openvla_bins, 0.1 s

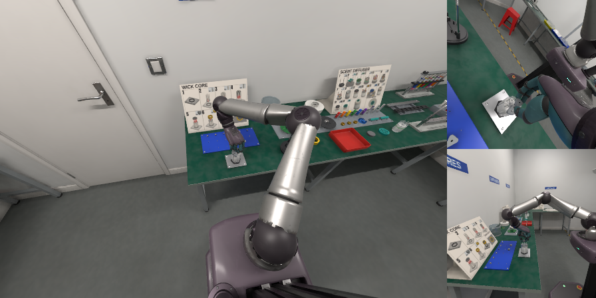R 68 -6 791, 0 62 78, 59 63 -50, 15, tips 15 32 124, 23 62 125, 6 61 125, -10 41 60, -22 40 54. Base. Head -9 52. Camera 1517, 0 -62 -79

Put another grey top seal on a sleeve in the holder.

130 130 127 128 124 124 0 128 128 128 128 128 128 128 128 128 128 128 128 128 128 128 128 128 128 128 128
